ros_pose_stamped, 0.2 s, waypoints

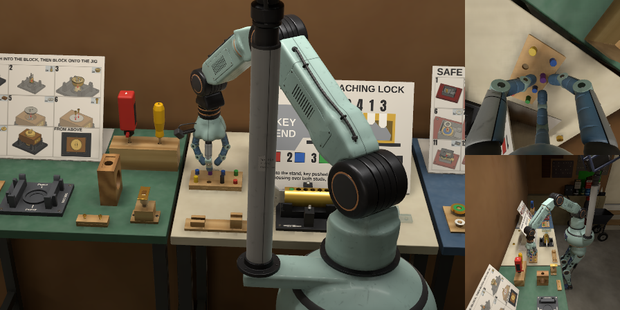R 475 361 54, 0 -1 -100, 100 1 -1, 24, tips 0 -20 146, 17 10 146, -18 10 146. Base. Camera -1268 193 1163, 85 5 -53, 7 -100 1
pose: {position: {x: 0.4748, y: 0.3611, z: 0.0536}, orientation: {x: 0.702, y: 0.712, z: -0.004, w: 0.000}}
gripper: {position: 0.0241}
thumb: {thumb_x: 0.0000, thumb_y: -0.0201, thumb_z: 0.1463}
index: {index_x: 0.0172, index_y: 0.0096, index_z: 0.1463}
middle: {middle_x: -0.0178, middle_y: 0.0100, middle_z: 0.1464}
base: {forward: 0.0000, left: 0.0000, turn_left: 0.000}

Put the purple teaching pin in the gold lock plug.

pose: {position: {x: 0.4754, y: 0.3615, z: 0.0462}, orientation: {x: 0.702, y: 0.712, z: 0.000, w: 0.000}}
gripper: {position: 0.0244}
thumb: {thumb_x: 0.0000, thumb_y: -0.0198, thumb_z: 0.1464}
index: {index_x: 0.0172, index_y: 0.0095, index_z: 0.1463}
middle: {middle_x: -0.0177, middle_y: 0.0100, middle_z: 0.1465}
